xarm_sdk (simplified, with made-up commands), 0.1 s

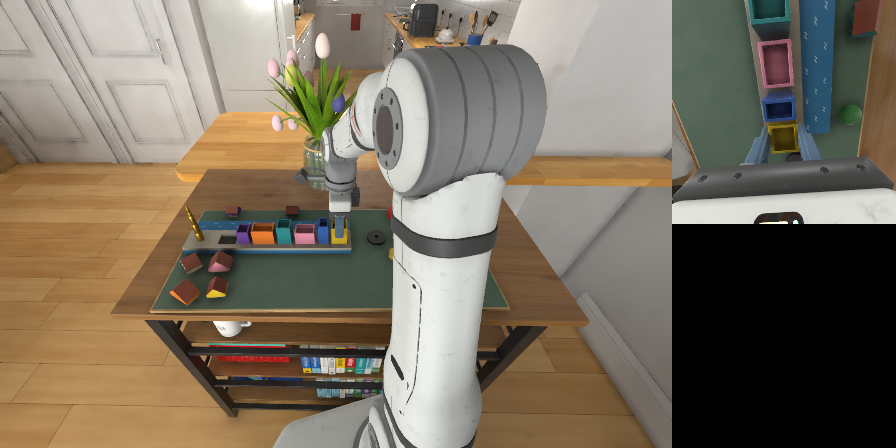R 510 -17 70, 0 1 -100, 97 -26 0, 35. Base. Head -15 42. Camera 5 128 553, 72 -19 -67, -26 -97 0
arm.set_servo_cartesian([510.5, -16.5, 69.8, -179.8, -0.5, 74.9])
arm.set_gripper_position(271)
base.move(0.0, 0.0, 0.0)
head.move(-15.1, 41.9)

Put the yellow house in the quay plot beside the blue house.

arm.set_servo_cartesian([509.9, -16.6, 65.2, -179.9, -0.5, 74.9])
arm.set_gripper_position(196)
base.move(0.1, 0.0, 0.0)
